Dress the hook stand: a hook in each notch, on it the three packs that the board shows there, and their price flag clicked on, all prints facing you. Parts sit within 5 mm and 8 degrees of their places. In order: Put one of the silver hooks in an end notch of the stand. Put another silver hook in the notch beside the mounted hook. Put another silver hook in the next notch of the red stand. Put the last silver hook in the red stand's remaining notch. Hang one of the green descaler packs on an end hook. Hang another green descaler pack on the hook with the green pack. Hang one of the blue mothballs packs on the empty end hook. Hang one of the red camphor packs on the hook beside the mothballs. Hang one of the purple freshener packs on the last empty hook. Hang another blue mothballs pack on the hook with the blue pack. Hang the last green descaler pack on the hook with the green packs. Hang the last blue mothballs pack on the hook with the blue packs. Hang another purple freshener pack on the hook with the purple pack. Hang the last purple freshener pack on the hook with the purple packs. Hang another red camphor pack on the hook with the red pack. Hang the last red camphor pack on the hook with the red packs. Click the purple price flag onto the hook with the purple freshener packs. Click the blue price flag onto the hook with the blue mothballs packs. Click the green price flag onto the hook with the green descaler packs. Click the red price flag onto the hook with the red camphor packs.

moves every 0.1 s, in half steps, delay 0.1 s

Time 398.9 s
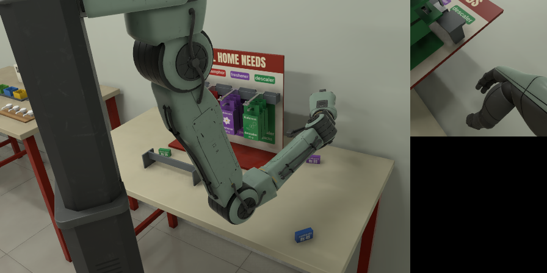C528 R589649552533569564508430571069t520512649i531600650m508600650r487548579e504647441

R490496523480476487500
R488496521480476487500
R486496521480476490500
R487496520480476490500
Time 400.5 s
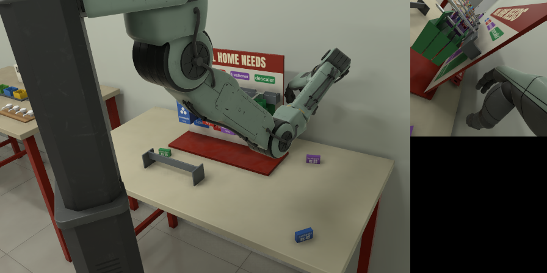C528 R575646568514595529436487575069t520512649i531600650m508600650r487548579e532622473

R490494513477482510500
R492494509478486511500
R495494506478490514500
R498494507479494516500
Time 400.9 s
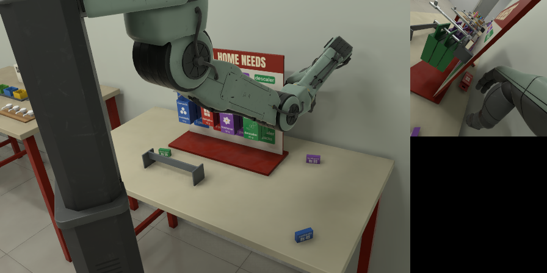C528 R573645570504599513427494568069t520512649i531600650m508600650r487548579e538609483

R498496504484496512500
hold
hold
hold
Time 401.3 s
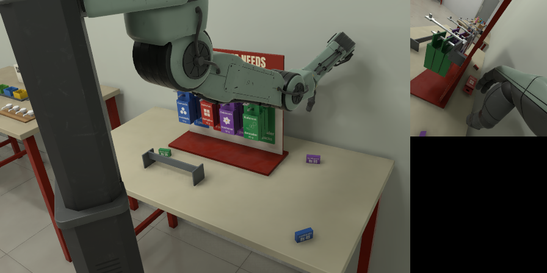C528 R572645570496600503426495567069t520512649i531600650m508600650r487548579e542597489

hold
R503504500e502506499
R500514500e503514500
R500526500e500526500
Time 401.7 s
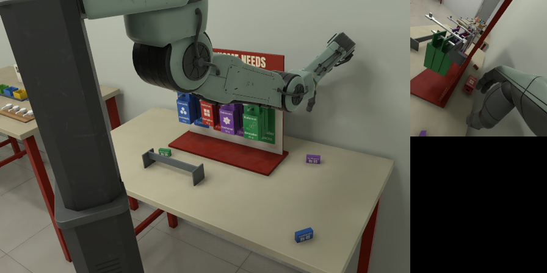C528 R572646570497600504426495567069t520512649i531600650m508600650r487548579e542598489

R500536500e500536500
R500548500e500540500
R500544500e500538500
R500538500e500536500
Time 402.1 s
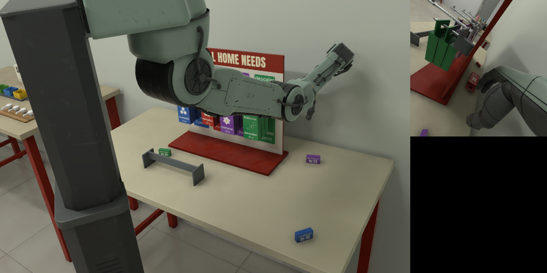C528 R572655570496600503426495567069t520512649i531600650m508600650r487548579e542605489

R500534500e500536500
R500536500e500538500
R500538500e500538500
R500538500e500538500
